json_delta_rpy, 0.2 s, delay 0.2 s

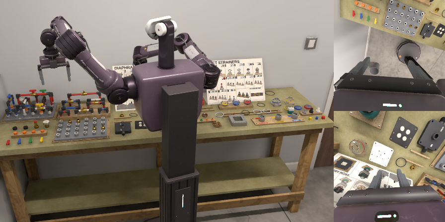R 580 -30 152, 0 0 -100, -27 96 0, 42. L 314 469 427, 0 0 -100, 0 -100 0, 110. Base. Camera -1225 489 1064, 82 -31 -49, -35 -94 0

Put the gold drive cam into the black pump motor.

{"base": {"forward": 7.1, "left": 32.2, "turn_left": 1.0}}
